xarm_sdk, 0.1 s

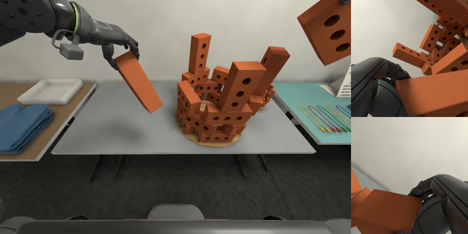R 580 -438 637, 8 -19 -98, 97 -23 13, 53, tips 12 8 105, 18 74 105, 4 74 105, -10 74 102, -23 69 92. L 485 148 506, 38 4 -92, -62 75 -22, 53, tips 10 -8 104, 18 -73 105, 4 -74 105, -10 -75 102, -23 -69 92. Base. Head 0 49. Camera 132 0 660, 66 0 -75, 0 -100 0
right.set_servo_cartesian([580.1, -438.0, 636.9, 172.7, 9.4, 75.4])
right.set_gripper_position(564)
right.move_thumb(12.5, 7.8, 104.7)
right.move_index(17.7, 73.6, 105.3)
right.move_middle(3.6, 74.1, 105.2)
right.move_ring(-10.4, 74.3, 102.2)
right.move_little(-23.2, 68.7, 92.0)
left.set_servo_cartesian([484.8, 147.9, 505.9, -166.5, 18.4, -136.3])
left.set_gripper_position(564)
left.move_thumb(10.4, -7.6, 104.4)
left.move_index(18.0, -73.3, 105.4)
left.move_middle(3.8, -74.1, 105.2)
left.move_ring(-10.2, -74.7, 101.8)
left.move_little(-23.4, -68.7, 92.0)
base.move(0.0, 0.0, 0.0)
head.move(0.0, 48.8)

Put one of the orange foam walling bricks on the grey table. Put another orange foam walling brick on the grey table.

right.set_servo_cartesian([551.8, -469.3, 618.2, 173.2, 12.9, 76.6])
right.set_gripper_position(410)
right.move_thumb(15.0, 50.8, 90.6)
right.move_index(17.3, 48.1, 101.2)
right.move_middle(3.4, 59.9, 103.0)
right.move_ring(-10.5, 67.2, 101.5)
left.set_servo_cartesian([485.0, 171.3, 474.6, -165.9, 13.4, -133.0])
left.set_gripper_position(410)
left.move_thumb(14.5, -50.6, 90.4)
left.move_index(16.7, -47.8, 101.3)
left.move_middle(3.9, -59.4, 103.1)
left.move_ring(-9.9, -66.6, 101.4)
base.move(0.2, -0.1, 0.0)
